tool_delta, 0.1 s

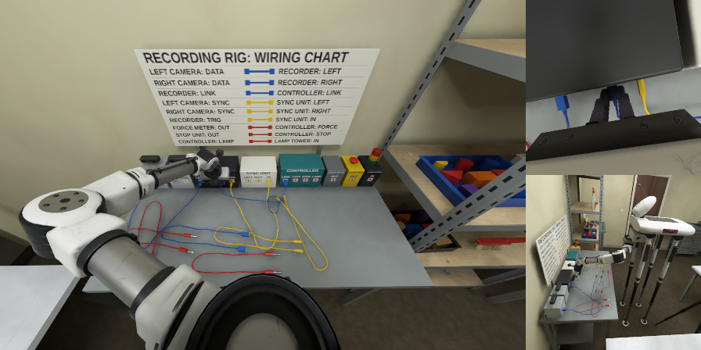R -196 606 544, 0 93 37, 100 0 2, 16. Base. Head 0 46. Camera 671, 0 72 70, 100 0 0

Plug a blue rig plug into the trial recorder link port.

R501500501500501500484 B500500500 E501500
